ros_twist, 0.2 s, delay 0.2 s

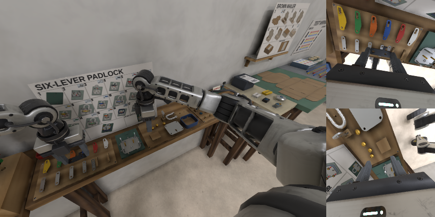R 484 -135 87, 0 0 -100, -98 21 0, 55. L 457 151 72, 0 0 -100, 6 -100 0, 57. Base. Camera 117 -36 488, 70 -32 -64, -42 -91 0

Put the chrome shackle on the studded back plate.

right_twist: {linear: {x: 0.018, y: -0.091, z: 0.011}, angular: {x: 0.01, y: 0.00, z: -1.82}}
right_gripper: {position: 0.055}
left_twist: {linear: {x: 0.000, y: 0.000, z: 0.000}, angular: {x: 0.00, y: 0.00, z: 0.00}}
left_gripper: {position: 0.052}
cmd_vel: {linear: {x: 0.000, y: 0.000}, angular: {z: 0.00}}
